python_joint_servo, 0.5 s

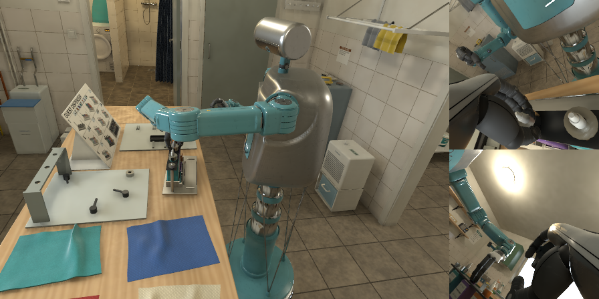R joints -13 14 23 119 121 -74 -76, 332 -189 204, 40 84 -37, 16 33 93, 22, tips 17 21 106, 17 73 108, 6 44 74. L joints 91 26 -98 77 127 -74 -86, 445 74 147, 0 -1 -100, 62 78 -1, 25, tips 16 -27 124, 23 -67 125, 6 -67 125. Torso joints 389. Base. Camera 143 1079 740, 7 -87 -49, -99 -13 8
right.servo_j([-0.229, 0.238, 0.400, 2.082, 2.111, -1.283, -1.330])
right.gripper.move(0.022)
right.move_thumb(0.017, 0.021, 0.106)
right.move_index(0.017, 0.073, 0.108)
right.move_middle(0.006, 0.044, 0.074)
left.servo_j([1.587, 0.447, -1.713, 1.343, 2.222, -1.290, -1.497])
left.gripper.move(0.025)
left.move_thumb(0.016, -0.027, 0.124)
left.move_index(0.023, -0.067, 0.125)
left.move_middle(0.006, -0.067, 0.125)
torso.move(0.389)
base.move(0.000, 0.000, 0.000)

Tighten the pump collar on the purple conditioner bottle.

right.servo_j([-0.229, 0.238, 0.399, 2.083, 2.110, -1.283, -1.329])
left.servo_j([1.582, 0.397, -1.703, 1.277, 2.219, -1.386, -1.597])
left.gripper.move(0.010)
left.move_thumb(0.013, -0.048, 0.118)
left.move_index(0.023, -0.057, 0.123)
left.move_middle(0.006, -0.057, 0.121)
